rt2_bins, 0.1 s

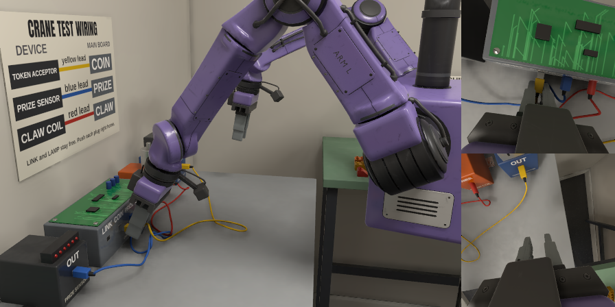R 523 -138 148, 17 4 -99, 18 -98 -1, 26. L 549 295 46, 40 11 -91, 26 -97 -1, 15. Base. Camera 31 923 433, 42 -86 -28, -90 -44 0

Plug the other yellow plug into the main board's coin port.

0 128 128 128 128 128 128 185 130 129 128 128 128 128 255 128 128 128
